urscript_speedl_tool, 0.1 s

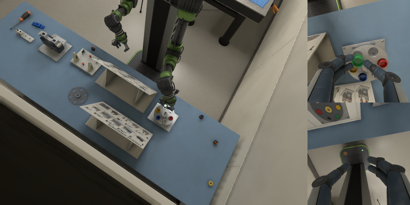R -98 1237 866, 0 100 0, -80 0 60, 41, tips 0 -29 146, 12 29 146, -12 29 146. L 216 1208 422, 0 100 0, 66 0 -75, 22, tips 0 20 145, 12 -20 147, -12 -19 147. Base. Camera 1328, 10 93 34, 99 -11 0

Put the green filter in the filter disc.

speedl(in_tool([0.000, 0.000, 0.000, 0.00, 0.00, 0.00]), a=5) # right
rq_move(172) # right
set_thumb([0.000, 0.000, 0.000]) # right
set_index([0.000, 0.000, 0.000]) # right
set_middle([0.000, 0.000, 0.000]) # right
speedl(in_tool([0.001, -0.002, 0.007, 0.01, 0.02, -0.01]), a=5) # left
rq_move(240) # left
set_thumb([0.000, 0.000, 0.000]) # left
set_index([0.000, 0.000, 0.000]) # left
set_middle([0.000, 0.000, 0.000]) # left
set_base([0.000, 0.000, 0.00])
